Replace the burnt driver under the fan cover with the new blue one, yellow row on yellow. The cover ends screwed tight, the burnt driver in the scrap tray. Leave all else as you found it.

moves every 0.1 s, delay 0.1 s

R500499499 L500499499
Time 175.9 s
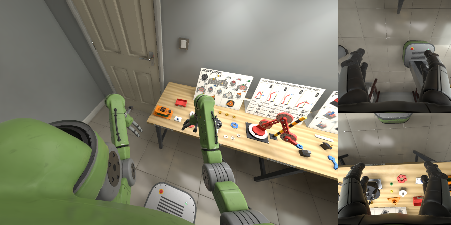C552 R538661337500600500407500536126t518426647i518574647m482574647r482426647e543626265 L434659338500600500593500464126t518574647i518426647m482426647r482574647e452617265

B502503500
B506510500
B512520500
B517530500
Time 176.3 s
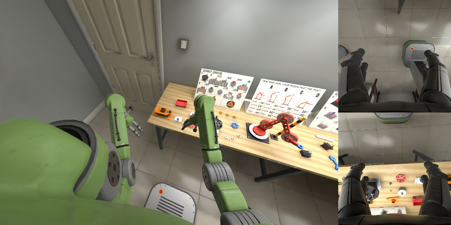C552 R538661338500600500407499536126t518426647i518574647m482574647r482426647e543626266 L433659338500600500593500464126t518574647i518426647m482426647r482574647e451617266

B522540500
B527547500
R498500501 B530552500
B532555500
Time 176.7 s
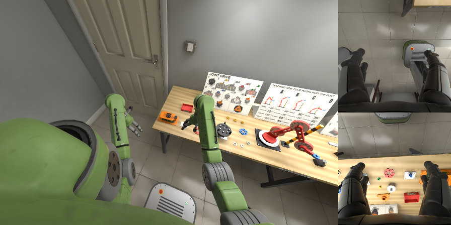C552 R538661337500600500407500536126t518426647i518574647m482574647r482426647e545626263 L433659338500600500593500464126t518574647i518426647m482426647r482574647e454617264

B533556500
B532556500
L501499498 B530554500
B529550499
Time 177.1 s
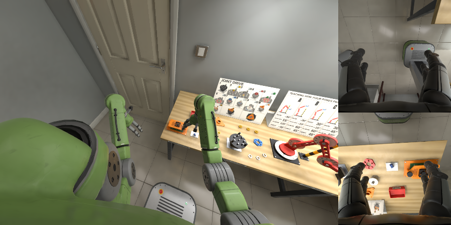C552 R538661336500600500407500536126t518426647i518574647m482574647r482426647e546626262 L434660337500600500593500464126t518574647i518426647m482426647r482574647e454617263

B526544500
B521536500
B515527500
B509517500
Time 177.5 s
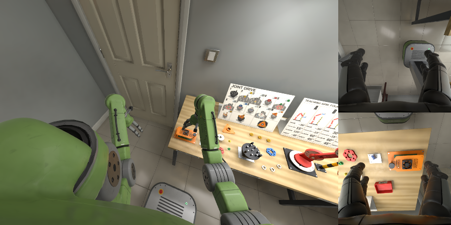C552 R539661336500600500407500536126t518426647i518574647m482574647r482426647e546626261 L434660337500600499593500464126t518574647i518426647m482426647r482574647e454617262

B504507500
hold
hold
hold
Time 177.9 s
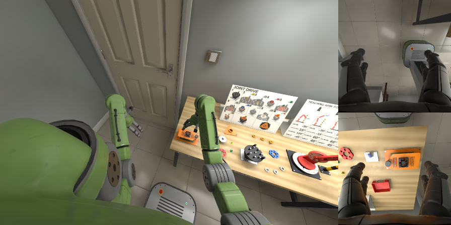C552 R539661336500600500407500536126t518426647i518574647m482574647r482426647e544626264 L434659337500600500593500464126t518574647i518426647m482426647r482574647e452617265

hold
hold
hold
hold
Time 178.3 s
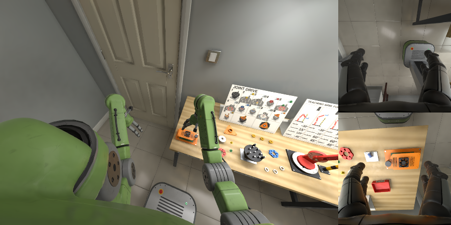C552 R538661337500600500407500536126t518426647i518574647m482574647r482426647e544626264 L434660337500600500593500464126t518574647i518426647m482426647r482574647e452617265

hold
hold
R502501499500507500500t500503500i500498500m500498500r500502500
R502503500500514500500t500508500i500492500m500492500r500508500
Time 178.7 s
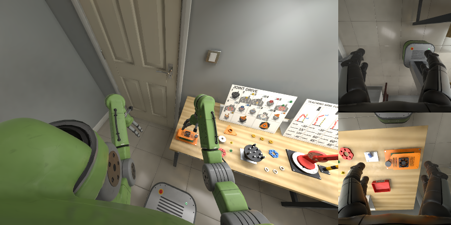C552 R538661337500600500407500537126t518426647i518574647m482574647r482426647e543626265 L434659338500600500593500464126t518574647i518426647m482426647r482574647e452617266

R503504500500517500500t500512500i500488500m500488500r500512500e501500500
R503504500500517500500t500510500i500489500m500489500r500511500
R504504499500517500500t500508500i500489500m500489500r500511500e502500498
R504503498501517500500t500505500i500489500m500489500r500511500
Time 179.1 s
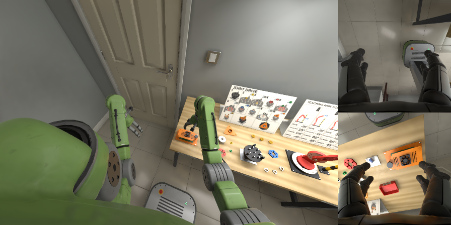C552 R539664337500600499420500559105t518439647i518561647m482561647r482439647e544627265 L434661337500600500593500464126t518574647i518426647m482426647r482574647e452617265

R504503498501517500500t500505500i500489500m500489500r500511500e502500498
R504504499500517500500t500506500i500489500m500489500r500511500
R504504499500517500500t500507500i500489500m500489500r500511500e502498499
R504504499500517500500t500508500i500489500m500489500r500511500 Le500504502
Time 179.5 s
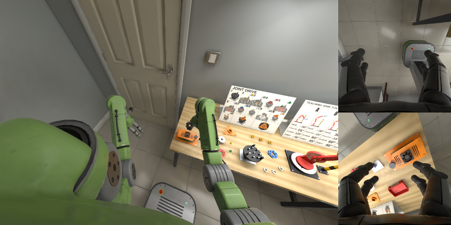C552 R541667337500600500438500578084t518447647i518547647m482547647r482453647e544629264 L434662338500600500593500464126t518574647i518426647m482426647r482574647e452618265

R504503499501517500500t500508500i500489500m500489500r500511500e502501499
R504503499500517500500t500509500i500495500m500495500r500505500
R503502499500517500500t500509500i500496500m500496500r500504500
R503503498500517500500t500509500
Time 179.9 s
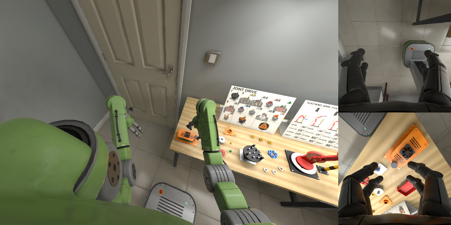C552 R543669337500600500460500592063t518457647i518537647m482537647r482463647e545629264 L434662338500600500593500464126t518574647i518426647m482426647r482574647e452619265

R503503499501517500500t500503500i500492499m500492499r500508499
R503503500501517500500t500512497i500479495m500479495r500521495
R503503499500517500500t500503499i500498499m500498499r500502499
R504503499500517500500i500507501m500507501r500493501
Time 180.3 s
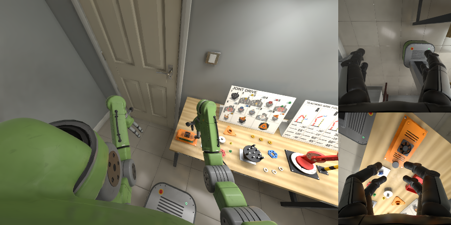C552 R544671337500600500484500599039t518468646i518524645m482524645r482476645e545631263 L434662338500600500593500464126t518574647i518426647m482426647r482574647e452619265

R504504499500517500500
R504504499500517500500t500498501i500506501m500506501r500494501
R504503499501517500500
R504503500501516500500
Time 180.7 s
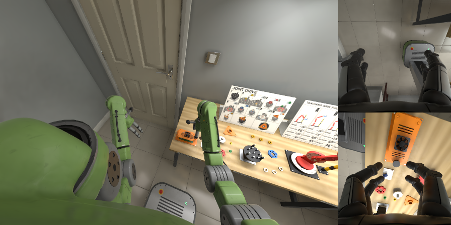C552 R545672337500600500510500599052t518466646i518534647m482534647r482466647e546632264 L434662337500600500593500464126t518574647i518426647m482426647r482574647e452619265

R503504500500516500500
R503503500500516500500
R502501499501510500500
hold
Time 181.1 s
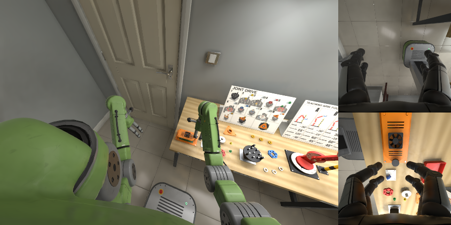C552 R547674338500600500533500594053t518465647i518534647m482534647r482466647e546633264 L434662337500600500593500464126t518574647i518426647m482426647r482574647e452619265

R500500499500500500500
hold
hold
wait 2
R501499498
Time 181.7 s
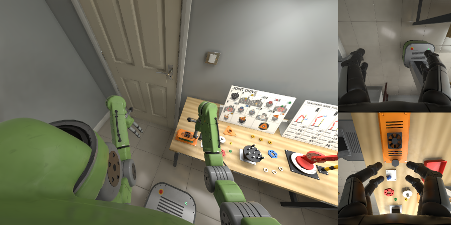C552 R546674338500600500534500594053t518465647i518534647m482534647r482466647e546633263 L434662337500600500593500464126t518574647i518426647m482426647r482574647e452619265

R501498497
hold
hold
hold
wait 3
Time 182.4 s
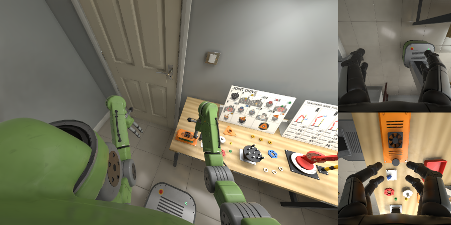C552 R547674337500600500534500594053t518465647i518534647m482534647r482466647e546633263 L434662337500600500593500464126t518574647i518426647m482426647r482574647e452619265

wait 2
Rt500499500i500502500m500502500r500498500
Rt500490502i500510502m500510502r500490502
Rt500479503i500524503m500524503r500476503
Rt500468501i500532501m500532501r500468501
Rt500471498i500529498m500529498r500471498
Rt500483497
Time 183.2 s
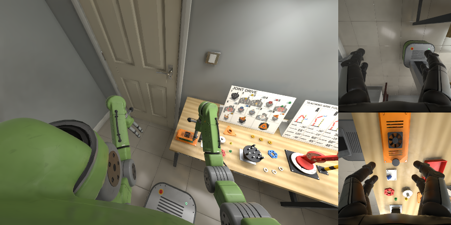C552 R547674337500600500534500594097t518444650i518557650m482557650r482443650e546633263 L434662337500600500593500464126t518574647i518426647m482426647r482574647e452619265

Rt500493498
hold
Ri500501499m500501499r500499499
R501501498500503500500t500510499i500495499m500496499r500504499e500506502
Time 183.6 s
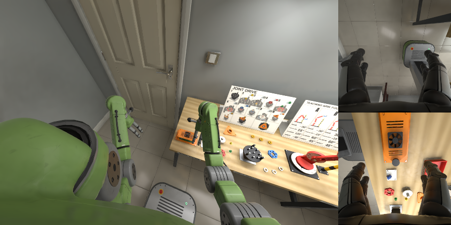C552 R547674337500600500534500594126t518426647i518573647m482573647r482427647e546633263 L434662337500600500593500464126t518574647i518426647m482426647r482574647e452619265

R502503498500507500500t500512500i500490500m500490500r500510500
R502504497500510501500t500511500i500489500m500489500r500511500
R503504497500512500500t500508500i500489500m500489500r500511500
R503505497500513500500t500506500i500489500m500489500r500511500
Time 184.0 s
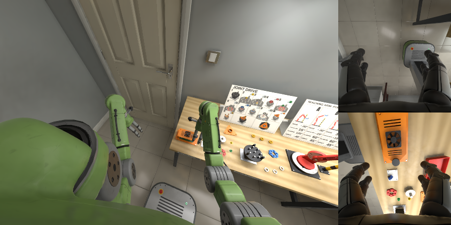C552 R547673337500600500542500591110t518438647i518564647m482564647r482436647e547634263 L434660337500600500593500464126t518574647i518426647m482426647r482574647e452618266

R503504498501512500500t500505500i500489500m500489500r500511500
R503505497500512500500t500505500i500489500m500489500r500511500
R503505496500512500500t500506500i500489500m500489500r500511500
R503505496500512500500t500507500i500489500m500489500r500511500
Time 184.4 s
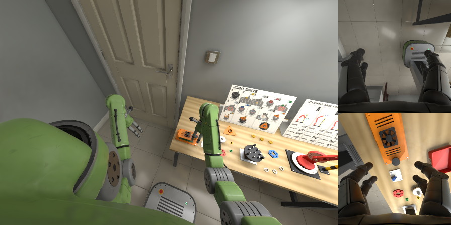C552 R548676336500600500558500581089t518445647i518551647m482551647r482449647e547635262 L434660337500600500593500464126t518574647i518426647m482426647r482574647e452618266

R503505496500512500500t500508500i500489500m500489500r500511500
R502505497500512500500t500508500i500489500m500489500r500511500
R502505497500512500500t500508500i500488500m500488500r500512500
R502504498501510500500t500508500i500495500m500495500r500505500
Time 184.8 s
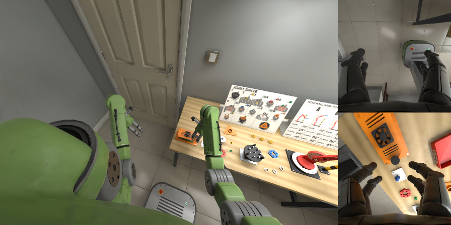C552 R549679335500600500572500569067t518455647i518537647m482538647r482462647e547636261 L434660338500600500593500464126t518574647i518426647m482426647r482574647e452618266

Rt500510500i500494500m500494500r500506500
R500500499500501500500t500512499
Rt500503499i500493498m500493498r500507498
Rt500512497i500479494m500479494r500521494
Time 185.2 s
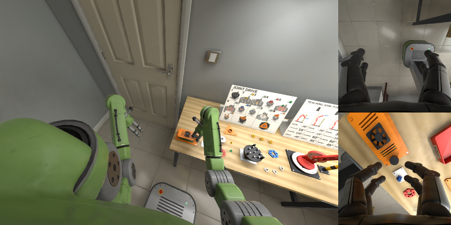C552 R550680335500600500578500562047t518467647i518530647m482530647r482470647e547637260 L434660338500600500593500464126t518574647i518426647m482426647r482574647e452618266

Rt500502500i500502500m500490501r500510501
Rm500484494r500516494
Rm500484493r500516493
Rm500484493r500516493
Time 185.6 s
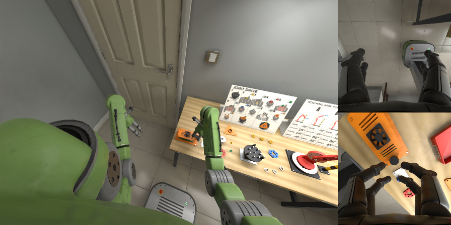C552 R549680335500600500578500562036t518472646i518525646m482515645r482485645e547637260 L434660337500600500593500464126t518574647i518426647m482426647r482574647e452618266

Rm500485491r500515491
Rm500485491r500515491
hold
Rm500485491r500515491
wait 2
R500505499
R500510498e500506499
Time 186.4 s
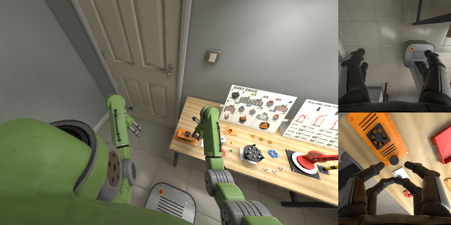C552 R549680335500600500578500562042t518471646i518529647m482505639r482495639e547637260 L434660337500600500593500464126t518574647i518426647m482426647r482574647e452618266

R500508498
R501504498
hold
hold
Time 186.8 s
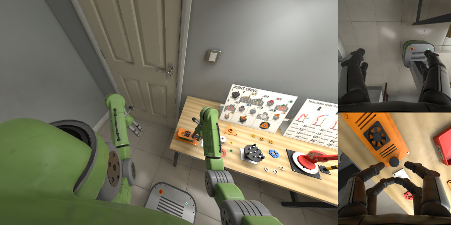C552 R550682334500600500578500562042t518471646i518529647m482505639r482495639e547638260 L434659337500600500593500464126t518574647i518426647m482426647r482574647e452617266

hold
R501502500500495500500
R501504501500491500500
R500505501500489500500
R500505501500489500500
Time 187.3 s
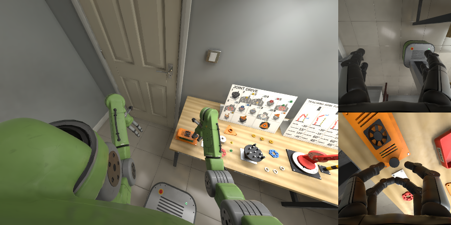C552 R550683335500600500574500567042t518471646i518529647m482505639r482495639e548637260 L434659338500600500593500464126t518574647i518426647m482426647r482574647e452617266

R500504500
R500504499501498500500
R500504498
R501504498
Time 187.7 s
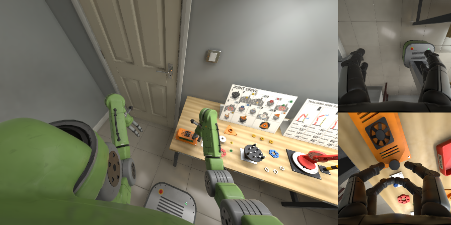C552 R550685335500600500567500575042t518471646i518529647m482505639r482495639e547638260 L434659337500600500593500464126t518574647i518426647m482426647r482574647e452617266

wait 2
Rt500499500
hold
R500500499
R501500499
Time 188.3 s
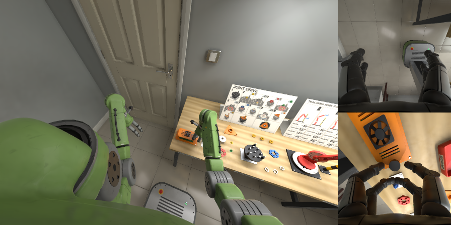C552 R550687335500600500567500575043t518470646i518529647m482505639r482495639e548638259 L434659337500600500593500464126t518574647i518426647m482426647r482574647e452617266

R502500499
R502501499t500501501
hold
Rt500502501
Rt500503500
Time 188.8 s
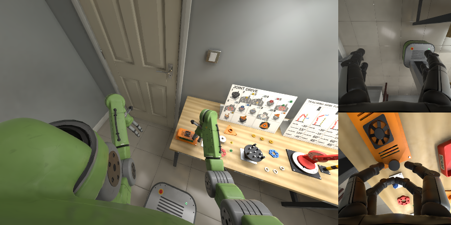C552 R550686335500600500567500575043t518470647i518529647m482505639r482495639e548638260 L434659338500600500593500464126t518574647i518426647m482426647r482574647e452617266

Rt500499500i500492500
Rt500507499i500492502
R501501499t500516501i500492502
Ri500491501
Ri500488499
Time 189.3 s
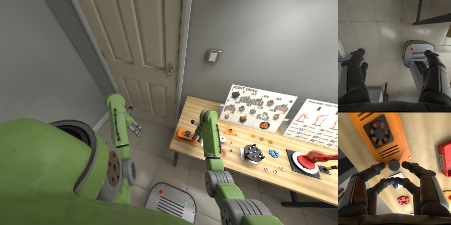C552 R550686335500600500567500575030t518476647i518523648m482505639r482495639e548638260 L434659338500600500593500464126t518574647i518426647m482426647r482574647e452617266

Ri500488498
Ri500486497
hold
Ri500488497
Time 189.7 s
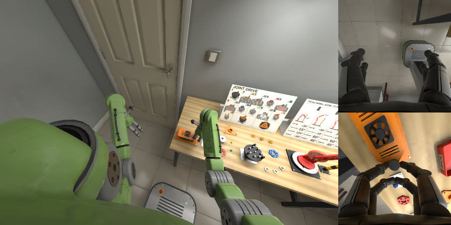C552 R550686336499600501567500575021t518481649i518518649m482505639r482495639e548638260 L434659338500600500593500464126t518574647i518426647m482426647r482574647e452617266

hold
hold
R502503499499492499500
R502502500499484499500
R502502500500481499500
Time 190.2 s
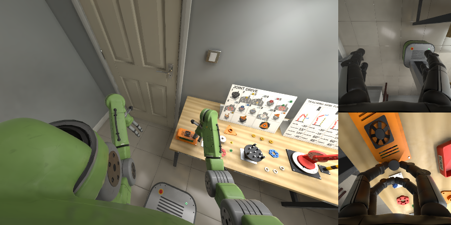C552 R550686336499600500563500577020t519481649i518517650m482505639r482495639e548638260 L434659338500600500593500464126t518574647i518426647m482426647r482574647e452617266

R502502501500481500500
R502502501500481500500
R502502501500480499500
R501502501500480499500
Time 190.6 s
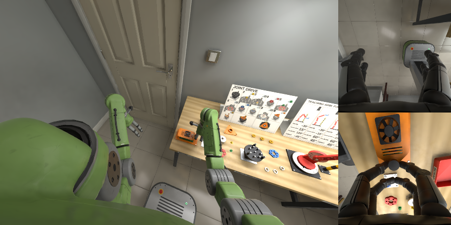C552 R551686337499600500540500592020t519481650i518517650m482505639r482495639e548637261 L434659338500600500593500464126t518574647i518426647m482426647r482574647e452617266

R501502501500481500500
R501502501500481500500
R499502501500480500500i501489496
R498501500500480500500
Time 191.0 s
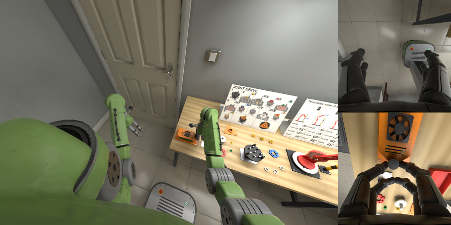C552 R552686338500600501512499599020t519480650i518517650m482505639r482495639e548636262 L434659338500600500593500464126t518574647i518426647m482426647r482574647e452617266

R496501500499480500500i501489496
R495501500499480500500t499507499i501489496
R494501499499480501500t500509499i501489496
R493501499499479501500t500510499i501489497
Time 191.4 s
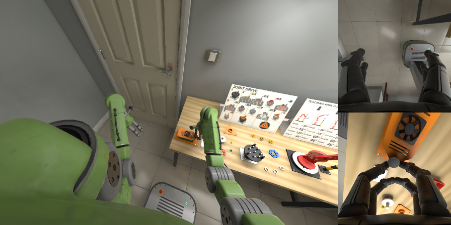C552 R552686340501600501484499599018t519482649i518517649m482505639r482495639e547635263 L433659337500600500593500464126t518574647i518426647m482426647r482574647e451617265

R492501499499479501500t500510499i501489497
R491500499499479502500t500511498i500488496
R490500498499479502500i500488496
R489500497498479502500
